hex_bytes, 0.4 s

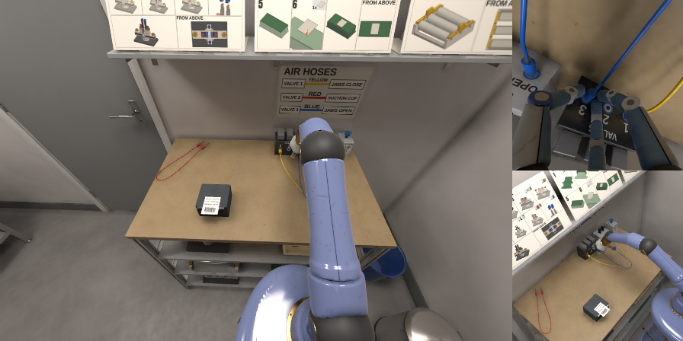R 199 644 734, 2 87 50, -100 0 4, 18, tips 0 -29 145, 7 4 147, -12 5 150. Base. Camera 695, 0 73 68, 100 0 0

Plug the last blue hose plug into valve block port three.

8AA7EC54F8EB893AC0D658008008008008008008787DE7CB804801802
